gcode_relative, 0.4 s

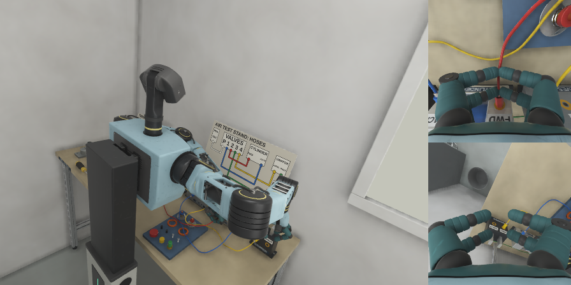R 271 -450 220, 0 0 -100, -50 87 0, 22, tips 19 -19 109, 19 19 109, -19 19 109, -19 -19 109. L 344 -150 43, 5 0 -100, 0 100 0, 0, tips 19 5 110, 19 -8 110, -19 -7 109, -19 6 109. Base. Camera -440 -681 856, 72 57 -39, 66 -73 15

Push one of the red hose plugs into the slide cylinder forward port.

T1 G91 G1 X0.0 Y0.0 Z0.0 A0.0 B0.0 C0.0 S22.2
T2 G91 G1 X0.0 Y0.0 Z0.0 A0.0 B0.0 C0.0 S21.6
T2 M100 (thumb) 0.0 19.6 3.2
T2 M100 (index) 0.0 -18.9 4.8
T2 M100 (middle) 0.0 -20.1 5.2
T2 M100 (ring) 0.0 20.4 5.3
